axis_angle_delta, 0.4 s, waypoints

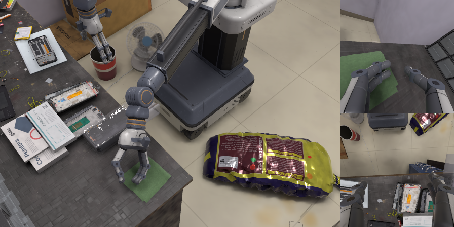R 664 90 916, 0 0 -100, 0 100 0, 126, tips 0 -75 146, 12 74 147, -12 74 147. L 860 528 824, 63 55 -55, 77 -42 48, 28, tips 0 23 145, 12 -22 146, -12 -22 147. Camera 1068 935 1768, -39 -43 -81, -75 66 1

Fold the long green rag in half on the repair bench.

right position: 0.0 0.0 0.0; rotation: 0.53 -0.85 0.03 0.1
left position: -2.1 0.1 5.0; rotation: -0.99 0.10 0.07 13.9; gripper: 4.7; thumb: 0.0 1.3 0.0; index: 0.0 -1.3 0.0; middle: 0.0 -1.3 0.0
